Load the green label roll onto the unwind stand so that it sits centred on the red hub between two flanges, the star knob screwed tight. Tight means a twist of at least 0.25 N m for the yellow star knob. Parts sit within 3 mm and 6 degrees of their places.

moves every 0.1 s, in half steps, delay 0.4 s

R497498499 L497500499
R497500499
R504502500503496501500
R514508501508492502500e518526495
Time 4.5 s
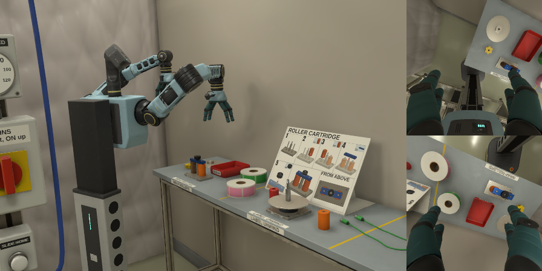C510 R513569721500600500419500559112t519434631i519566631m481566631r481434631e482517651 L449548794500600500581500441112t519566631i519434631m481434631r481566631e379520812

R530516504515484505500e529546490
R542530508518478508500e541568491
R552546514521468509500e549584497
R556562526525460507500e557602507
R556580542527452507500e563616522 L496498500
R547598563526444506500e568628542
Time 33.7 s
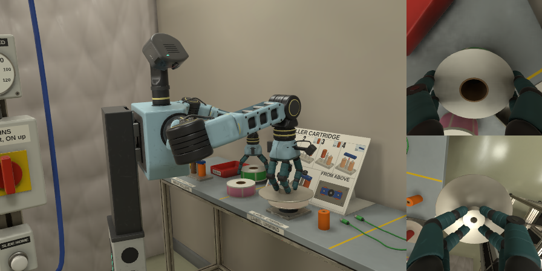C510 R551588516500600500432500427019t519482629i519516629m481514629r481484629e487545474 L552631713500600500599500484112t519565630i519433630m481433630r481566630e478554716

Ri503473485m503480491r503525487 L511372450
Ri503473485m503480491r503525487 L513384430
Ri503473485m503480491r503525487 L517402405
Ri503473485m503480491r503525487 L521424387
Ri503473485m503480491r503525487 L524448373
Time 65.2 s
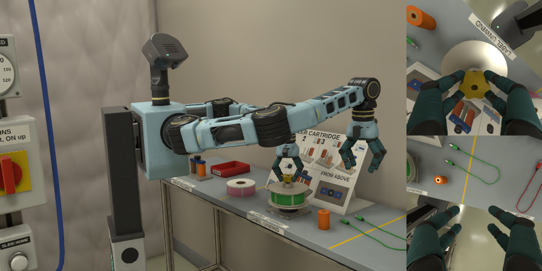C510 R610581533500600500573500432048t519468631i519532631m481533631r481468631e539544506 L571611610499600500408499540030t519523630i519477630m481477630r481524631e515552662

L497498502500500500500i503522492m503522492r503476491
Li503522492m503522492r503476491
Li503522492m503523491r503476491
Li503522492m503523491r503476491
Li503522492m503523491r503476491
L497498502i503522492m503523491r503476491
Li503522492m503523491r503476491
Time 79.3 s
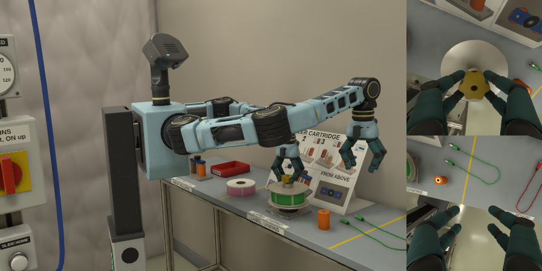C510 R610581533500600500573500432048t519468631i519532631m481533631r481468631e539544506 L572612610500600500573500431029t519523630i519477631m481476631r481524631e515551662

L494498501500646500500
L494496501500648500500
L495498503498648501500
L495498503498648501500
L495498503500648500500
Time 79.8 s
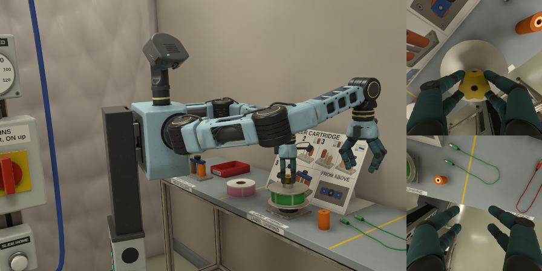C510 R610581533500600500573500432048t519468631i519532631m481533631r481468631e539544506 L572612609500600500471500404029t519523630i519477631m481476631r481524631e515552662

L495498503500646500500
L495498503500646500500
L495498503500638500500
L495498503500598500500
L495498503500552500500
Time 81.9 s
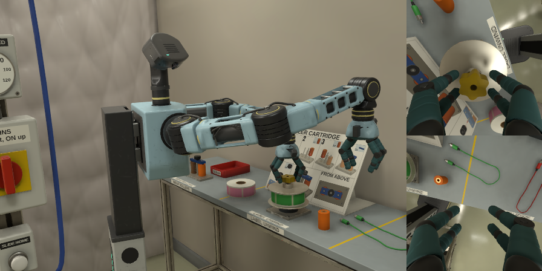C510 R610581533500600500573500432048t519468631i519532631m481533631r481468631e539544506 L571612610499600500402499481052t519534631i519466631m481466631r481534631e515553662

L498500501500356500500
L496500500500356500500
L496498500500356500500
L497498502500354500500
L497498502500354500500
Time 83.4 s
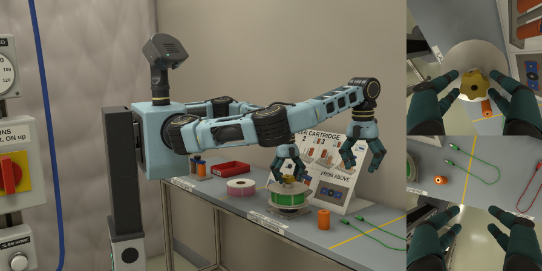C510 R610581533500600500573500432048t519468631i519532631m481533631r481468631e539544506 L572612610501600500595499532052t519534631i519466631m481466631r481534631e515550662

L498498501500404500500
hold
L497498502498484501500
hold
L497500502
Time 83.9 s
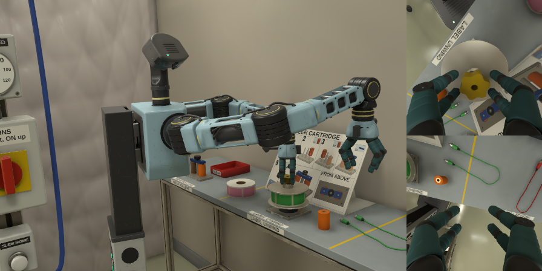C510 R610581533500600500573500432048t519468631i519532631m481533631r481468631e539544506 L571612610501600501516499599052t519534631i519466631m481466631r481534631e515549662

L497500502500502500500t499494500i500506500m500506500r500494500
L496500500500508500500t499488500i500512500m500512500r500488500
L497498502500522500500t500488500i500512500m500512500r500488500
L498498501500562500500t500489500i500512500m500512500r500489500
L498498501499604498500t500497499i500505499m500505499r500494499
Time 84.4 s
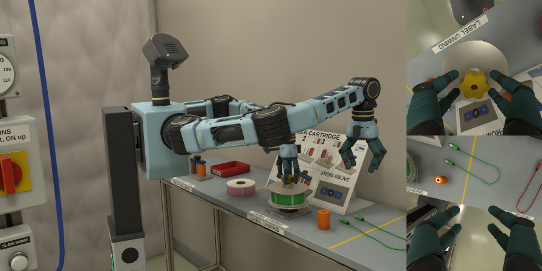C510 R610581533500600500573500432048t519468631i519532631m481533631r481468631e539544506 L571612610500600500494500600052t519534631i519466631m481466631r481534631e515549662

L497498499499632498500t500492497i500515495m500515495r500485495
L496500500499644498500t500485494i500524490m500524490r500476490
L497500502500646500500r500476490
L496498500500646500500
L496498500500646500500
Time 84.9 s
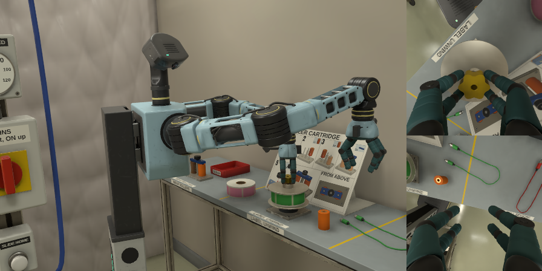C510 R610580533500600500573500432048t519468631i519532631m481533631r481468631e539544506 L571612611500600500525500597033t519524632i519475632m481475632r481525632e515549661

L497498502499646498500t499486495
L497498502499648498500
L497498502499648498500
L497498502500646500500
L497498502500646500500
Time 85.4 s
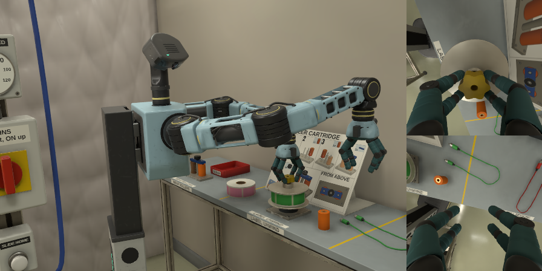C510 R610581533500600500573500432048t519468631i519532631m481533631r481468631e539544506 L572612610500600500597500522030t519523630i519476631m481477631r481523631e515551662

L497498502499646498500
L497498502499646498500
L497498502499646498500
L497498502500646500500
L497498502500648500500
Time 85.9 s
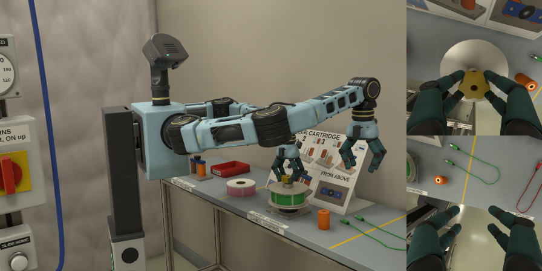C510 R610581533500600500573500432048t519468631i519532631m481533631r481468631e539544506 L572612610499600500563500423030t519523630i519476631m481477631r481523631e515552662

L497498502500648500500
L497496502497646499500
L497496502498646501500
L497496502500646500500
L496496500500646500500
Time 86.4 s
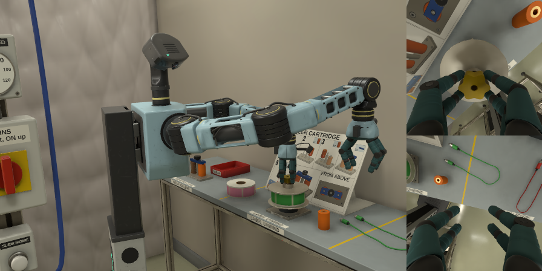C510 R610581533500600500573500432048t519468631i519532631m481533631r481468631e539544506 L572612609499600500459500409030t519523630i519477631m481477631r481523631e515553662

L496496500500646500500
L497498502500638500500
L497498502500598500500
hold
L497496502500516500500
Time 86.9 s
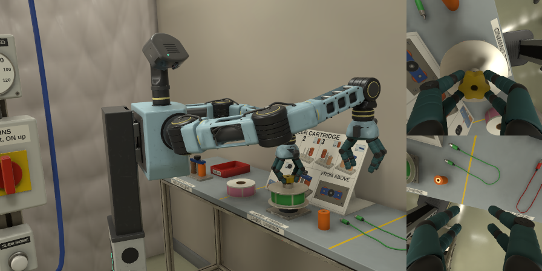C510 R610581533500600500573500432048t519468631i519532631m481533631r481468631e539544506 L571612610499600501400500495030t519523630i519476631m481477631r481523631e515553662

Lt499492498i501515495m501515495r501484495
Li501515495m501515495r501484495
Lt499494498i501511496m501511496r501488496
L497496502500498500500t500497499i500504499m500504499r500496499
L497496502500494500500t500501500i500499500m500499500r500501500
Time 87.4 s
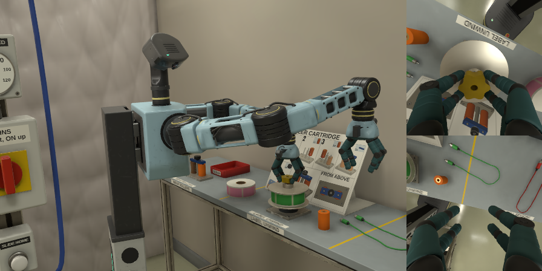C510 R610581533500600500573500432048t519468631i519532631m481533631r481468631e539544506 L571612610500600501418500557030t519523630i519477631m481477631r481523631e515553662

L497496502500484500500t500503500i500497500m500497500r500503500
L497498502500468500500t500504500i500495500m500496500r500505500
L497498502500430500500t500509500i500491500m500491500r500510500
L497500502500394500500i500492500
L498500501500368500500i500495500m500495500r500505500
L497500499500358500500
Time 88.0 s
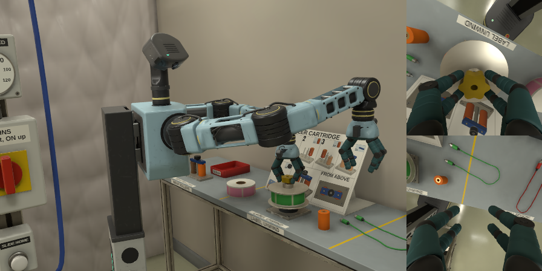C510 R610581533500600500573500432048t519468631i519532631m481533631r481468631e539544506 L571612610500600501416499554035t519526630i519474631m481474631r481526631e515553662

L496498500499356498500t499500501
L497498502499356498500
L497498502499356498500
L497498502500356500500
L497498502500356500500
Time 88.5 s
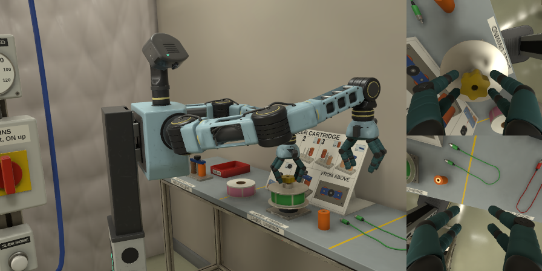C510 R610581533500600500573500432048t519468631i519532631m481533631r481468631e539544506 L571612609499600500402499481052t519534630i519466631m481466631r481534631e515553661

L497498502500356500500
L496498500500356500500
L496498500500356500500
L496500500500356500500
L497500502500354500500
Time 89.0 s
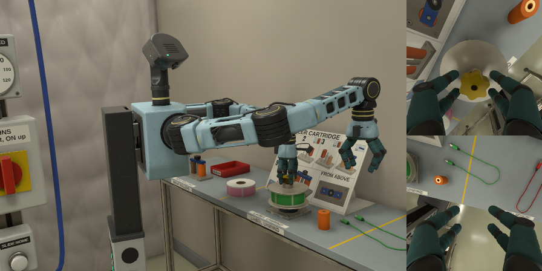C510 R610581533500600500573500432048t519468631i519532631m481533631r481468631e539544506 L572612609499600500471499404052t518534631i519466631m481466631r481534631e515553662

L497498502500354500500
L497498502500356500500
L497498502500356500500
L497498502500356500500e502490492
L497498502500356500500
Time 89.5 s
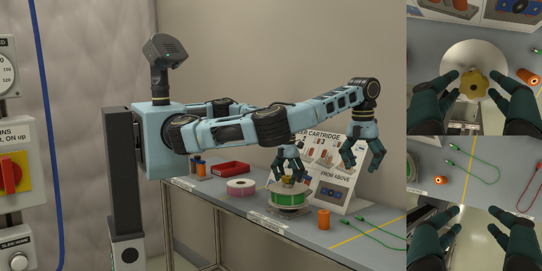C510 R610581533500600500573500432048t519468631i519532631m481533631r481468631e539544506 L572612610500600499572499430052t518534631i519466631m481466631r481534631e515552662

L497500502500356500500
L497500502500356500500
L497500502500354500500
L497498502500354500500
L497498502500364500500
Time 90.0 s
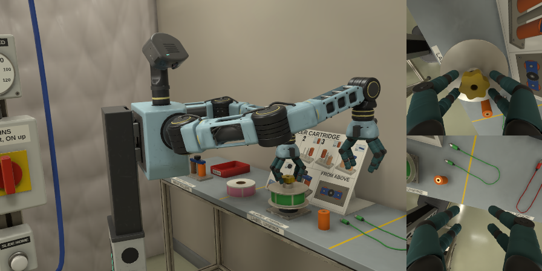C510 R610580533500600500573500432048t519468631i519532631m481533631r481468631e539543506 L572612610501600500595499532052t518534631i519466631m481466631r481534631e515551662

L497498502500404500500
hold
hold
hold
hold
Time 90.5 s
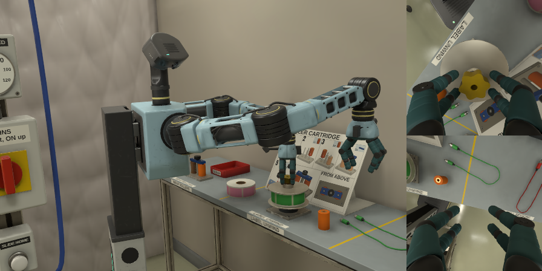C510 R610581533500600500573500432048t519468631i519532631m481533631r481468631e539543506 L571612611500600501516499599052t518534631i519466631m481466631r481534631e515549662

L497498502500508500500t500494500i500506500m500506500r500494500
L497498502500522500500t500488500i500512500m500512500r500488500
L497500502500558500500t500488500m500512500r500488500
L496500500500596500500i500512500m500511500r500488500
L497500502500624500500t500498499i500501500m500501500r500499500
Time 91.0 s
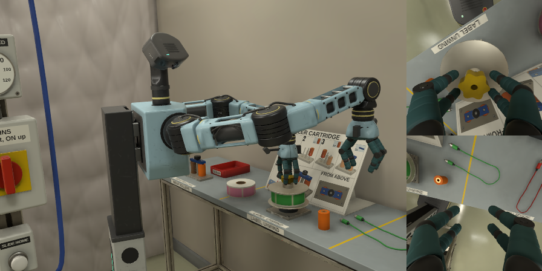C510 R610581533500600500573500432048t519468631i519532631m481533631r481468631e539543506 L571612610500600501495499600052t518534631i519466631m481466631r481534631e515549662

L497500502500634500500t500492497i500510497m500510497r500490497
L497500502500636500500t500485495i500519493m500520493r500480493
L496500500500636500500t500481493i500527489m500528488r500473489
L496500500500636500500i500526490m500527489r500475490
L497498502500636500500
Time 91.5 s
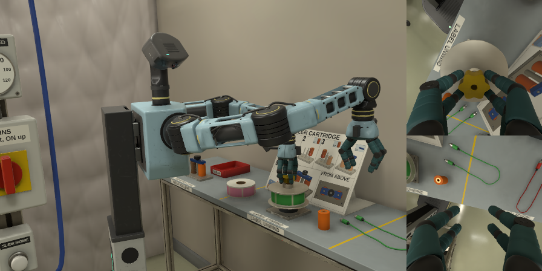C510 R610580533500600500573500432048t519468631i519532631m481533631r481468631e539543506 L571612611500600501551499586034t518525632i519474632m481475632r481525632e515550662

L497498502500636500500
L497498502500636500500m500526490
L497498502500636500500
L497498502500636500500
L497498502499636498500
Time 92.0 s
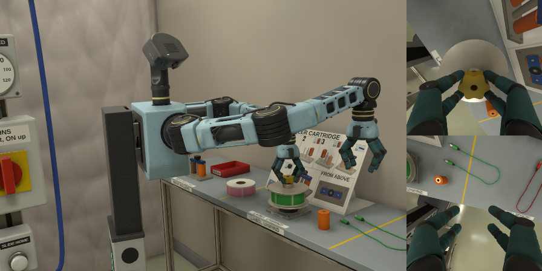C510 R610581533500600500573500432048t519468631i519532631m481533631r481468631e539543506 L572612610500600500600500500030t519523630i519476631m481476631r481523631e515551662

L497498502499636498500
L497498502500636500500
L497498502500636500500
L497498502500636500500
L497498502500634500500
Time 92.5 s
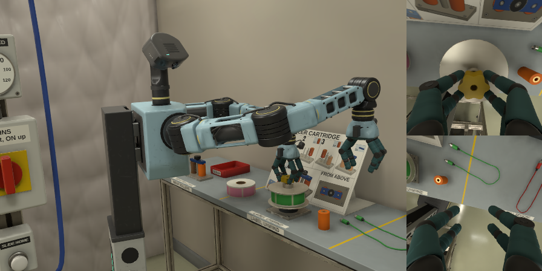C510 R610580533500600500573500432048t519468631i519532631m481533631r481468631e539543506 L572612610500600500552500415030t519522630i519476631m481476631r481523631e515552662

L497498502500616500500
L497498502500598500500
L498498501498582501500
L499498503500576500500
L499498503500576500500
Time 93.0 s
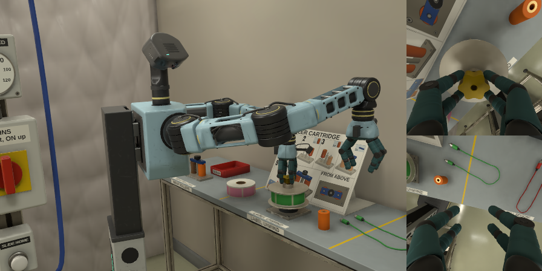C510 R610581533500600500573500432048t519468631i519532631m481533631r481468631e539543506 L571613609500600500455500411030t519522630i519476631m481476631r481523631e515553662

L498498501500576500500
L498498501500576500500
L498498501500574500500
L498498501499576498500
L498496501500576500500
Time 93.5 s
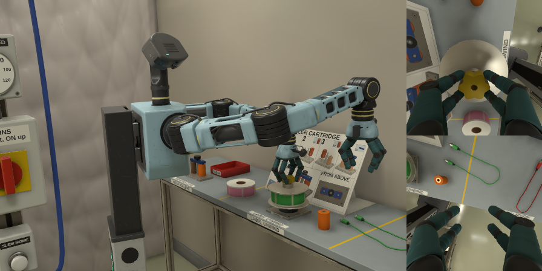C510 R610580533500600500573500432048t519468631i519532631m481533631r481468631e539543506 L571613609499600500411499455030t519523630i519476631m481477631r481523631e515553662

L498496501500576500500t499484495i501525490m501526490r501475490
L498498501500574500500
L498498501500560500500
L497498502500486500500i501526490m501525490r501475490
Li501526490m501525490r501475490
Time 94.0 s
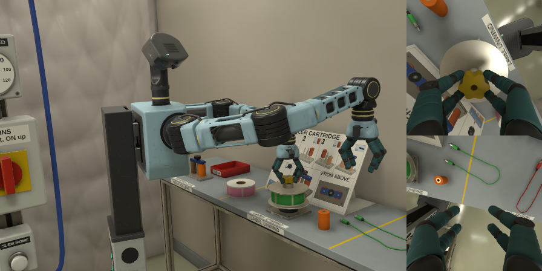C510 R610580533500600500573500432048t519468631i519532631m481533631r481468631e539543506 L571613610499600501400499509030t519522630i519476631m481477631r481523631e515553662

Li501525490m501525490r501475490
Li501525491m501525490r501475490
Li501525490m501525489r501475490
Lt499489497i501517495m501517494r501483494
Lt500497499i500504499m500504499r500496499
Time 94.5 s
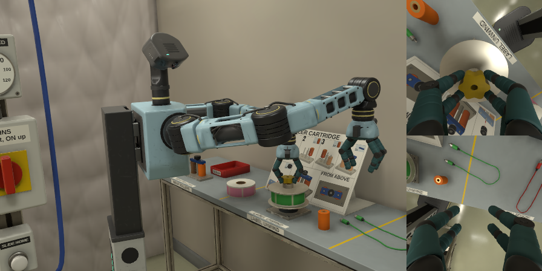C510 R610581533500600500573500432048t519468631i519532631m481533631r481468631e539543506 L571613610499600501402499521030t519523631i519476631m481477631r481523631e515553662

L497496502t500502500i500499500m500499500r500502500
L497492502t500503500i500497500m500497500r500504500
L498486501t500506500i500494500m500494500r500507500
L498478501t500510500i500490500m500490500r500510500
L498462501499492498500t499508500m500492500
L498436501499470498500t499504500i500496500m500495500r500505500
L498414501500450500500m500499500r500501500
L495404503500436500500
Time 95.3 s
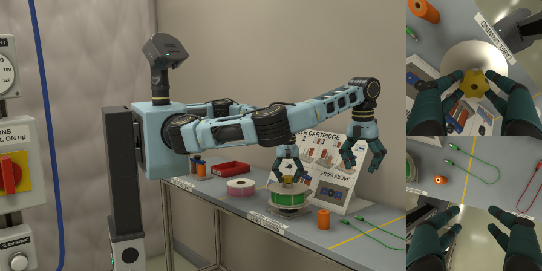C510 R610581533500600500573500432048t519468631i519532631m481533631r481468631e539543506 L571612610499600501402499520038t519527631i519473631m481473631r481527631e515553662

L493412504500436500500
L493430504499444498500
L495450503500460500500
L497472502500478500500
hold
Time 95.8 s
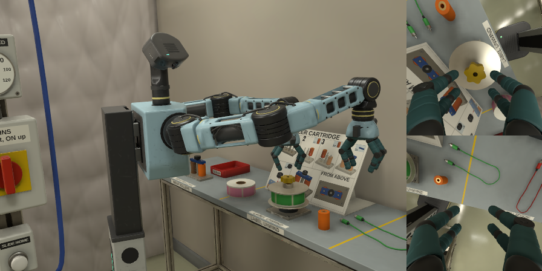C510 R610581533500600500573500432048t519468631i519532631m481533631r481468631e539543506 L571598610500600500400500495053t518535631i519466631m481466631r481534631e514546661

hold
hold
hold
hold
hold
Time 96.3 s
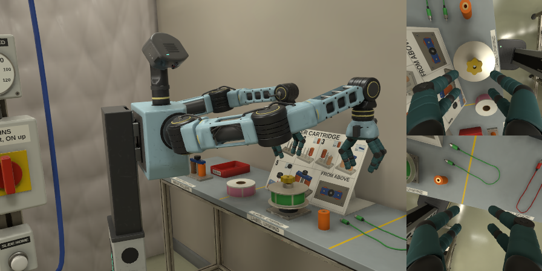C510 R610581533500600500573500432048t519468631i519532631m481533631r481468631e539543506 L571588610500600500405500468053t518535631i519466631m481466631r481534631e514541661

hold
hold
hold
hold
hold
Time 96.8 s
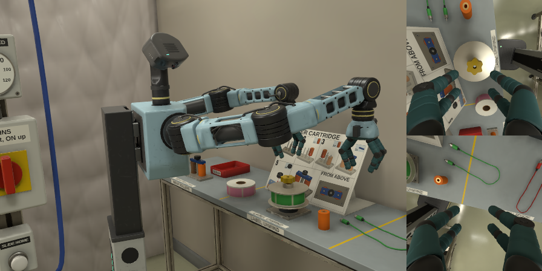C510 R610581533500600500573500432048t519468631i519532631m481533631r481468631e539543506 L571588610500600500405500468053t518535631i519466631m481466631r481534631e514541661

hold
hold
hold
hold
hold
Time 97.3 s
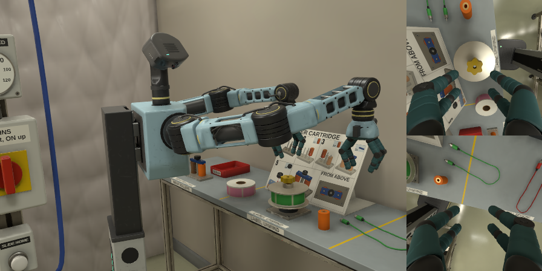C510 R610581533500600500573500432048t519468631i519532631m481533631r481468631e539543506 L571588610500600500405500468053t518535631i519466631m481466631r481534631e514541661

done
